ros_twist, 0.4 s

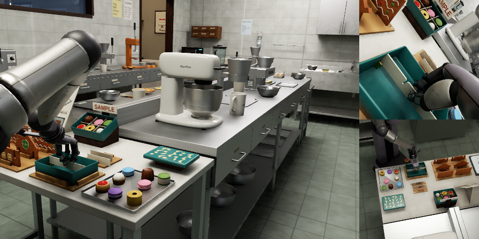R 548 -138 42, 5 -1 -100, 93 -37 6, 0, tips 13 35 104, 18 45 106, 3 44 105, -11 43 102. Base. Camera -407 -485 441, 97 -2 -25, -1 -100 4

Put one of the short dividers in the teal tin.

twist: {linear: {x: -0.001, y: -0.001, z: -0.031}, angular: {x: 0.00, y: 0.00, z: 0.00}}
gripper: {position: 0.000}
thumb: {thumb_x: 0.000, thumb_y: 0.000, thumb_z: 0.000}
index: {index_x: 0.000, index_y: 0.000, index_z: 0.000}
middle: {middle_x: 0.000, middle_y: 0.000, middle_z: 0.000}
ring: {ring_x: 0.000, ring_y: 0.000, ring_z: 0.000}
cmd_vel: {linear: {x: 0.000, y: 0.000}, angular: {z: 0.000}}
